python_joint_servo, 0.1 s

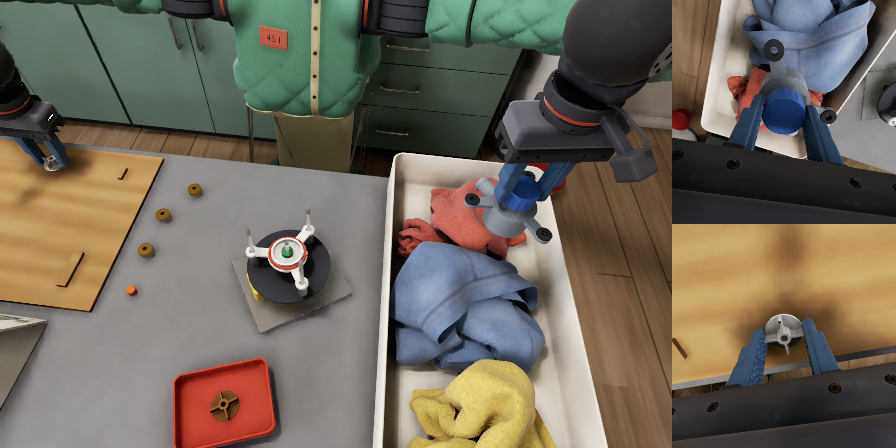R joints 110 83 -99 135 99 -95 52, 508 -406 874, 0 0 -100, 0 -100 0, 38. L joints 113 64 -86 111 109 -109 60, 648 376 1079, -1 0 -100, 17 -99 0, 40. Torso joints 455. Base. Camera 1002 172 1470, -57 -4 -82, -11 99 3
right.servo_j([1.912, 1.451, -1.734, 2.355, 1.721, -1.662, 0.907])
right.gripper.move(0.038)
left.servo_j([1.980, 1.121, -1.500, 1.934, 1.906, -1.910, 1.050])
left.gripper.move(0.040)
torso.move(0.455)
base.move(0.000, 0.000, 0.000)

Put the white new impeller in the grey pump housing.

right.servo_j([1.927, 1.433, -1.709, 2.347, 1.755, -1.687, 0.920])
right.gripper.move(0.000)
left.gripper.move(0.030)
